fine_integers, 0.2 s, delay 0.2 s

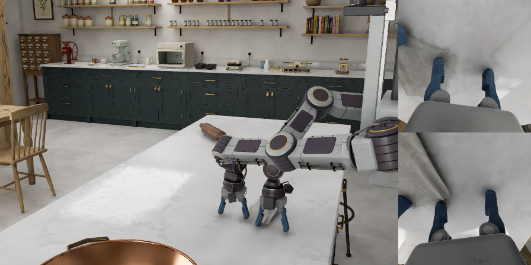R 344 84 936, -3 9 -100, -100 1 3, 72. L 483 55 936, 3 -9 -100, 100 6 3, 72. Base. Camera -6 1250 1524, 44 -86 -24, -89 -46 0
34438,8417,93552,-21786,21965,1327,7200,48284,5550,93621,20967,22267,-656,7200,0,0,0

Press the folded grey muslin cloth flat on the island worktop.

34370,8354,93374,-21832,22003,1418,7200,48774,5511,93530,20948,22246,-591,7200,3,-2,0
